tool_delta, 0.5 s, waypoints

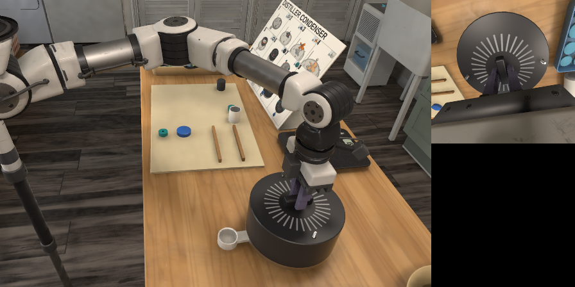R 193 521 475, 0 100 0, 21 0 -98, 20. Base. Camera 632, 3 63 77, 100 -5 0

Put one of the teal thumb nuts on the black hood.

R499500488500500500511 B500500500
